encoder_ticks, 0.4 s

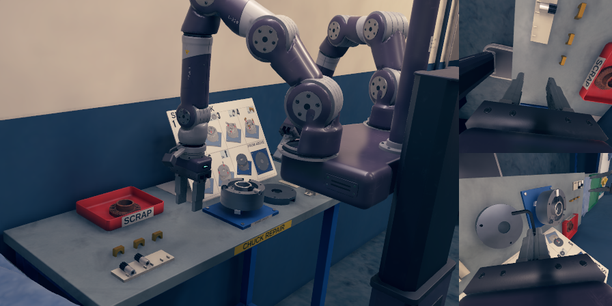R joints 22 26 58 76 53 55 -68, 388 -162 144, -2 71 -71, -1 71 71, 5. L joints 19 40 8 131 -12 0 -96, 326 282 126, 0 0 -100, 100 3 0, 47. Torso joints 857. Base. Camera -486 1050 616, 64 -71 -30, -73 -68 7
2293,2343,2706,2918,2648,2673,1278,5,2268,2508,2142,3541,1909,2049,960,47,857,0,0,2048

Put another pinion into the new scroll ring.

2293,2343,2706,2918,2647,2673,1278,0,2417,2661,2038,3478,1893,2061,827,47,857,0,0,2048
